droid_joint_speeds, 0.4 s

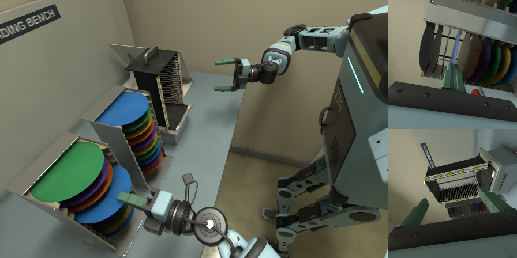R joints 74 55 -86 131 -27 -54 4, 504 -141 260, 93 37 0, 0 -1 -100, 110. L joints 32 63 -26 109 -16 -28 -10, 593 419 263, 100 -1 0, 0 0 -100, 0. Torso joints 499. Base. Camera 361 543 694, 24 -64 -73, -95 -31 -4

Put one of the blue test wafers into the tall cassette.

[0.00, 0.00, 0.00, 0.00, 0.00, 0.00, 0.00, 0.00, -0.68, 0.29, 0.43, 0.42, -0.28, -0.15, 0.42, 1.00, 0.000, 0.000, 0.000, 0.000]
